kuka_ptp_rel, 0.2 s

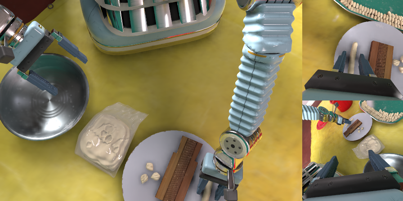R joints 32 30 -12 139 90 39 25, 391 -268 265, 50 55 -67, 46 -82 -34, 94. L joints -10 93 -16 51 44 12 117, 725 18 64, 47 -29 -84, -52 -85 0, 40. Torso joints 63. Camera 673 -130 853, -29 6 -96, 22 98 0

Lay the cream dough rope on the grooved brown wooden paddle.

L: PTP_REL {A1 -0.02, A2 0.20, A3 -0.07, A4 -0.22, A5 0.01, A6 0.04, A7 0.10}
